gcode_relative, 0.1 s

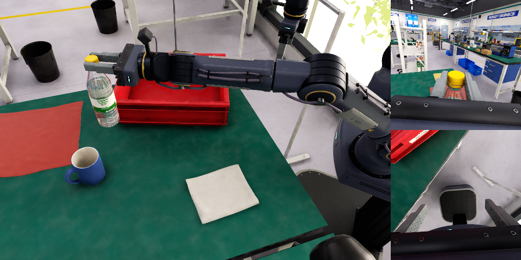R 446 -3 232, 0 0 -100, 0 -100 0, 110. L 819 485 363, 94 35 0, 35 -94 0, 30. Camera 323 910 791, 30 -60 -75, -89 -46 1

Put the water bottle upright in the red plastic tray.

T2 G91 G1 X3.7 Y-12.2 Z-0.5 A-0.1 B0.2 C-0.9 S22.6
